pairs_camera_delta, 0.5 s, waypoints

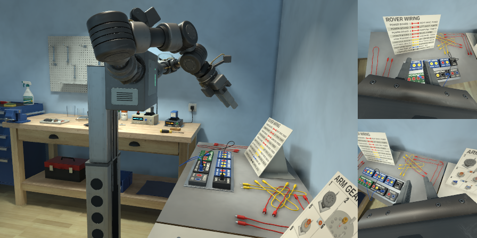R 180 -52 877, 64 68 37, 36 16 -92, 32. L 231 -172 1596, 60 77 -21, -48 13 -87, 32. Base. Camera 513, 3 -99 -16

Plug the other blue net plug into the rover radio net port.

R: position x=+1 y=+0 z=+1 | L: position x=+0 y=+1 z=+1 | base forward=+33 left=+5 turn_left=+17.9
